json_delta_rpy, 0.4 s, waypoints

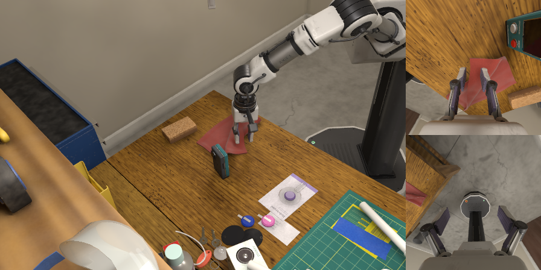R 648 14 287, 0 0 -100, 0 -100 0, 96. L 556 509 60, 6 1 -100, 98 17 6, 30. Camera 557 1392 915, 10 -72 -68, -99 -4 -11

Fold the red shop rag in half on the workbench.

{"right": {"position": {"x": 0.5, "y": -0.2, "z": -0.4}}, "left": {"position": {"x": 2.9, "y": 4.3, "z": -43.3}, "rotation": {"roll": 0.0, "pitch": 0.0, "yaw": 1.1}}}
